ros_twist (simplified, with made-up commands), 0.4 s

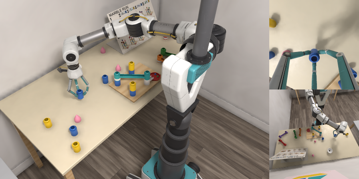R 580 159 830, 1 0 -100, 8 -100 0, 30, tips 0 -20 199, 19 11 199, -20 12 199. Base. Camera -320 688 1873, 47 -52 -71, -75 -67 0

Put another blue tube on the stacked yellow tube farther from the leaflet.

twist: {linear: {x: -0.136, y: -0.165, z: 0.090}, angular: {x: 0.00, y: 0.00, z: 0.00}}
gripper: {position: 0.015}
thumb: {thumb_x: 0.000, thumb_y: 0.008, thumb_z: -0.002}
index: {index_x: -0.008, index_y: -0.004, index_z: -0.005}
middle: {middle_x: 0.010, middle_y: -0.006, middle_z: -0.005}
cmd_vel: {linear: {x: 0.000, y: 0.000}, angular: {z: 0.000}}
